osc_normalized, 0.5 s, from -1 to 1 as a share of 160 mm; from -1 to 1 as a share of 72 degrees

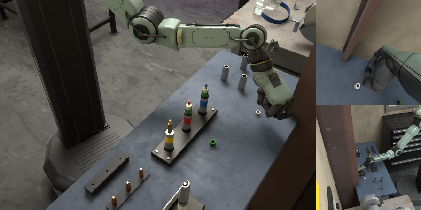R 743 355 46, 0 0 -100, 100 -8 0, 8, tips 22 36 129, 24 74 131, 8 54 76, -13 50 68. Base. Camera 1077 -351 767, -57 43 -70, 60 80 0

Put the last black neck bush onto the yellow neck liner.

[-0.160, -0.575, 0.311, 0.012, 0.001, 0.008, 1.00, 0.000, 0.000, 0.000, 0.000, 0.000, 0.000, 0.000, 0.000, 0.000, 0.000, 0.012, -0.003, 0.000, 0.000, 0.000]
